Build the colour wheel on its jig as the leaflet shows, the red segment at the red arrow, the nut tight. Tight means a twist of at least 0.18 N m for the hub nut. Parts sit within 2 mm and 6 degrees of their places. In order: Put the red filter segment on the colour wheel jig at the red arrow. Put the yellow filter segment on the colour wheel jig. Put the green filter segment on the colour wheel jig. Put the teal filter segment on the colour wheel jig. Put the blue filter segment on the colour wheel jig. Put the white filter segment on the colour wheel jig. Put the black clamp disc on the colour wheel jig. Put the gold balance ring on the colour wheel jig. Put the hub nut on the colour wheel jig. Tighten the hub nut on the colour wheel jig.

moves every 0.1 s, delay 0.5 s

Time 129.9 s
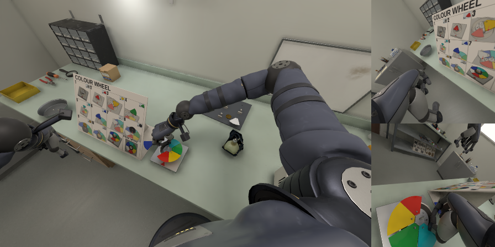C550 R473640334498600500402498482000t518540606i519550607m507545563r490543556l478542551e568557339 L393608312500600500569500428030t516484607i516422607m506457574r490460566l479461560e370583228 E476550

R487504521500501500500t499495499i499506500l500500502
R483506517500502500500m500500503r500501502
R479507513t500499499l500500502
R477508510500502500500
R477511507501502499500e475506502
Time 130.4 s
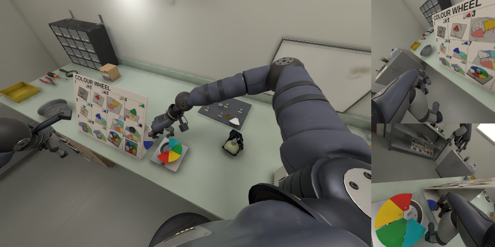C550 R473635341499600500401499484019t516523608i517570607m507544570r490540562l479540556e568555339 L392607312500600500569500428030t516484607i516422607m506457574r490460566l479461560e370583228 E476550

R479513503l501499500e474505502
R483515497500501500500e481505500
R488517490500502500500
R492516487
R494514486
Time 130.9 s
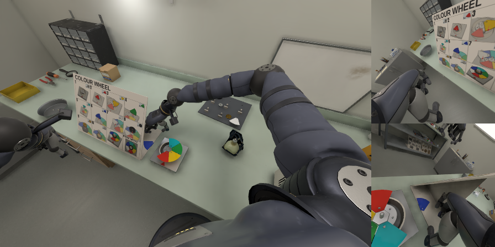C550 R463638351499600499401499487030t515515607i516578607m506544574r490541566l478540559e558560340 L393607312500600500569500428030t516484607i516422607m506457574r490460566l479461560e370583228 E476550

R495509489
R497506492500501500500
hold
hold
hold
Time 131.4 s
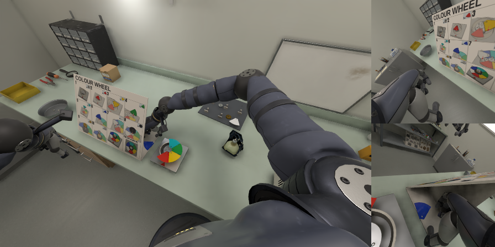C550 R455647348500600500401500489030t515515607i516579607m506544574r490541566l479539559e548564341 L393608312500600500569500428030t516484607i516422607m506457574r490460566l479461560e370584227 E476550

hold
hold
R497501496501499496500
R495502493501499493500
R495503494
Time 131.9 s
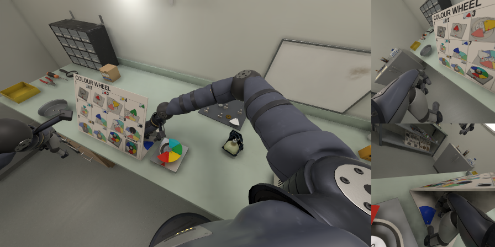C550 R453650345500600500400500490030t515515607i516579607m506544574r490541566l479539559e546564340 L393608312500600500569500428030t516484607i516422607m506457574r490460566l479461560e370584227 E476550

R498505498500500498500
R501506500
R501505500
R501502500
R502501500
R503502500500500504500
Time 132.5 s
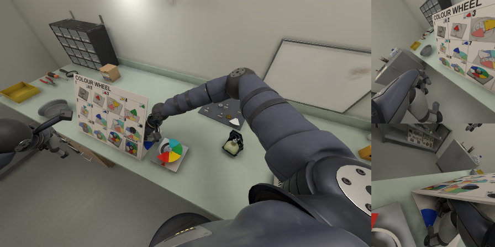C550 R452651343506600501401507489031t515515607i516579607m506544574r490541566l479539559e542563341 L393608312500600500569500428030t516484607i516422607m506457574r490460566l479461560e370583228 E476550

R503503500499500507500
R503502500499500505500
R501502500500500502500i500499501
R500501501
hold
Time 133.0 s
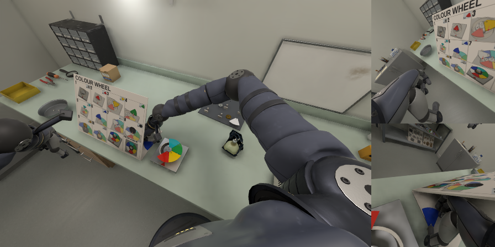C550 R452653343506600500401506489031t515515607i516579607m506544574r490541566l479539559e542564340 L393608312500600500569500428030t516484607i516422607m506457574r490460566l479461560e370583228 E476550

hold
hold
Rt501505499i501495500
hold
hold
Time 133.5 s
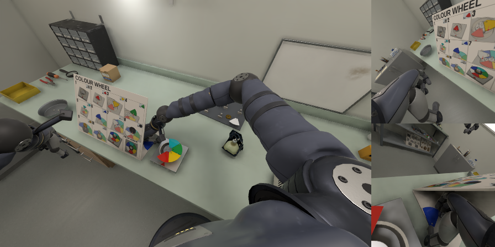C550 R453653343500600500401500489030t515515607i516578607m506544574r490541566l479539559e545567340 L393608312500600500569500428030t516484607i516422607m506457574r490460566l479461560e370584228 E476550

Rt500501500i500498500r500500499
Rt499503499i500496499m500500497r500500497l500501498
Rl500500497
Rm500500497r500500497
Rm500500497r500500497l500500498
hold
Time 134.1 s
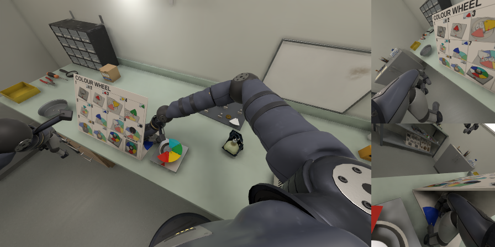C550 R453653343500600500401500489028t517517607i516577608m506544574r490541566l479539559e546567340 L393608312500600500569500428030t516484607i516422607m506457574r490460566l479461560e370584228 E476550

Rm500500497r500500497l500501498
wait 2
R500500500m500500498r499501499l500501499e497495501
R500499501e498495501
R500497502
R501496503
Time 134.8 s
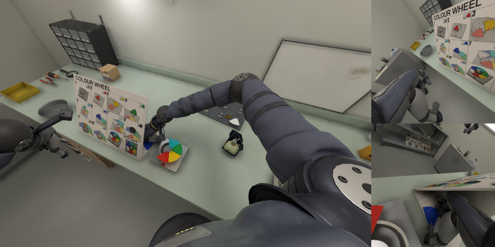C550 R453653343500600500401500489028t516517607i516577607m506544569r490541562l479539556e546567340 L393608312500600500569500428030t516484607i516422607m506457574r490460566l479461560e370584228 E476550

R502496504
R503496505
R504497507
R504497509
R504498509
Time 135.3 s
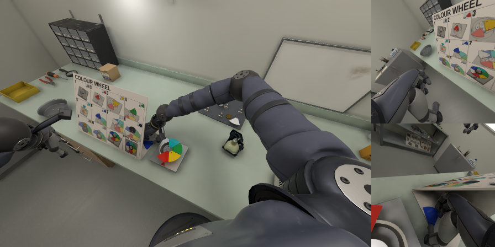C550 R453652344500600500401500489028t516518607i516577608m507544566r490541559l478541554e545565340 L393607312500600500569500428030t516484607i516422607m506457574r490460566l479461560e370583228 E476550

R503498507
hold
hold
R500500500
hold
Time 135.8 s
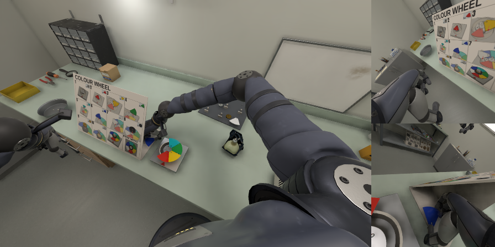C550 R455650347500600500401500489028t516518607i516577608m507544566r490541559l478541554e547565340 L393607312500600500569500428030t516484607i516422607m506457574r490460566l479461560e370583228 E476550

hold
R504496508t499504499i501493499r500501499l501500499
R509491516i501493498m500501498r500501498
R514487522500501500500l500501498
R517484521500503500500t499505499m500501498r500501498
R516483515500509499500e514483501
R513485508500515499500e509474502
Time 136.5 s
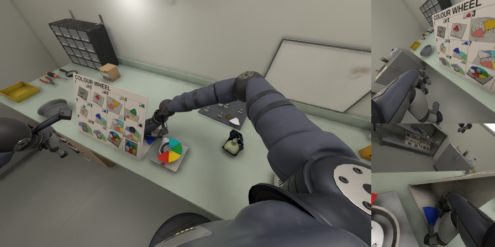C550 R455650349500600500401500489028t516518607i516577608m507544566r490541559l478541554e548565340 L393607312500600500569500428030t516484607i516422607m506457574r490460566l479461560e370583228 E476550

R512487502500518499500e507468501 Le500500500
R512487499499518499500
R512486498499518499500e506473499
R512487497499519498500e510482498
R511487494499519498500
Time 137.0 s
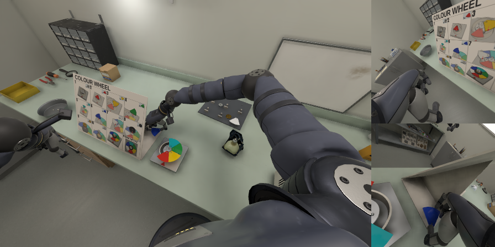C550 R462643358500600500400500496028t516517607i516577608m507545564r490543557l478542552e555563340 L393607312500600500569500428030t516484607i516422607m506457574r490460566l479461560e370583227 E476550

R510487492500519499500
R509489490500519499500
R508491488500519498500
R507493486500519498500
R505495484500519498500
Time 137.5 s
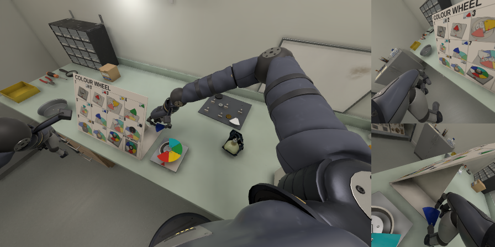C550 R468637358502600499403502525028t516517607i516577608m507545564r490543557l478542552e560548340 L393607312500600500569500428030t516484607i516422607m506457574r490460566l479461560e370583228 E476550

R504498483500519498500e493502501
R503499482500518498500e490502502 Le500500500
R502500481500518498500e488502503
R502500481500519499500
R502502482501519498500
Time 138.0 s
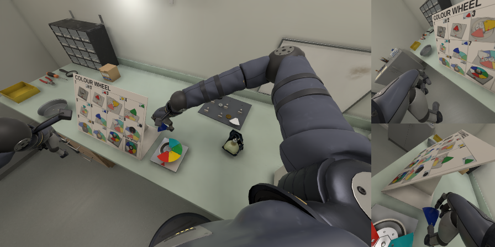C550 R474631352504600498420505560028t516517607i516577608m507545564r490543557l478542552e565548339 L393607312500600500569500428030t516484607i516422607m506457574r490460566l479461560e370583228 E476550

R502502483501518498500
R501505484501518498500
R501509486500517498500e478509502
R501515492500510498500e485508501
R501519498500504499500e491510500
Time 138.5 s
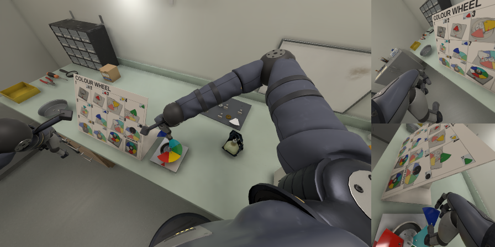C550 R475631342505600496445506583028t516517607i516576608m507545564r490543557l478542552e560551340 L393608312500600500569500428030t516484607i516422607m506457574r490460566l479461560e370584227 E476550

R501516500
R501510500
R500504500
hold
hold
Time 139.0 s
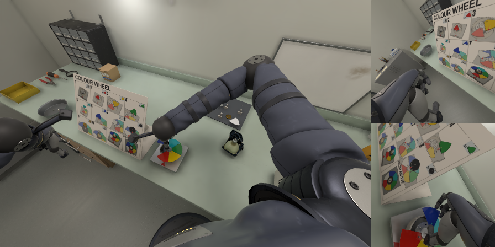C550 R476634335507600495472507596028t516517607i516576608m507545564r490543557l478542552e550555341 L393608312500600500569500428030t516484607i516422607m506457574r490460566l479461560e370583228 E476550

hold
hold
R501501500500500503500
R502502500499500506500
hold
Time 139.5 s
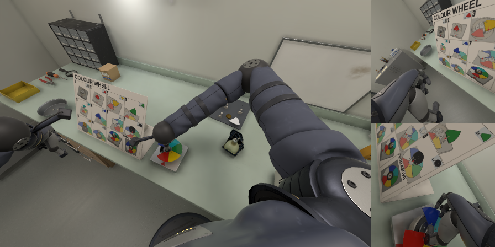C550 R476638335507600495473507596028t516517607i516576608m507545564r490543557l478542552e549557341 L393607312500600500569500428030t516484607i516422607m506457574r490460566l479461560e370583228 E476550

R501501501500501502500
R500502500
R500502500500500500500
hold
hold
R501502500
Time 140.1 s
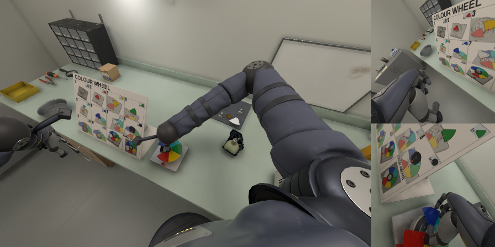C550 R476639335502600494473506596028t516517607i516576608m507545564r490543557l478542552e552558341 L393607312500600500569500428030t516484607i516422607m506457574r490460566l479461560e370583228 E476550

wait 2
R501500500500500501500
R501498500500500502500
hold
R501500501
R501501501
R501502501
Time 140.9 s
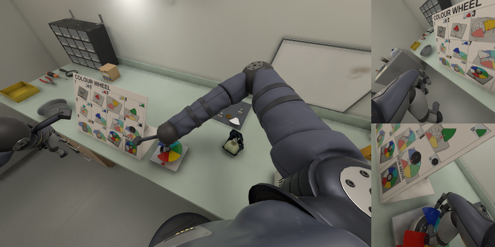C550 R476639335502600494473506596028t516517607i516577608m507545564r490543557l478542552e552558341 L393607312500600500569500428030t516484607i516422607m506457574r490460566l479461560e370583228 E476550

hold
hold
hold
hold
hold
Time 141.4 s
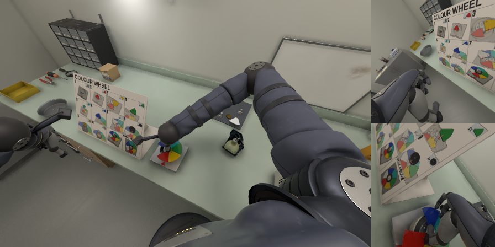C550 R477639335500600494473505596028t516517607i516576608m507545564r490543557l478542552e553558341 L393607312500600500569500428030t516484607i516422607m506457574r490460566l479461560e370583228 E476550

R500500501500498500500
R501499501
R501499500
R501499499500499501500
R501501499
R501502499t497506498i501494499m500500499r500501499l500500499
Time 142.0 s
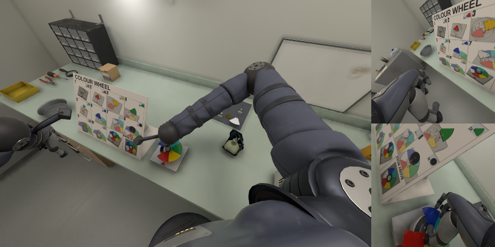C550 R477639335500600494473505596028t516517607i516576608m507545564r490543557l478542552e553559341 L393607312500600500569500428030t516484607i516422607m506457574r490460566l479461560e370583228 E476550

hold
hold
hold
hold
hold
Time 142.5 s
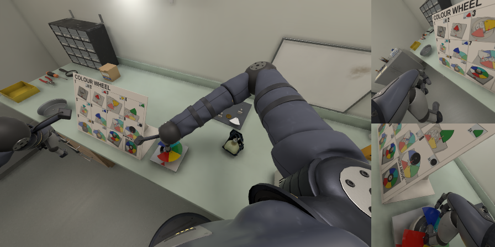C550 R477639335500600494471505596028t517517607i516576608m507545564r490543557l478542552e554558341 L393607312500600500569500428030t516484607i516422607m506457574r490460566l479461560e370583228 E476550

R501500500501500500500
R501499500
hold
R501500500
R501501500
R501502500
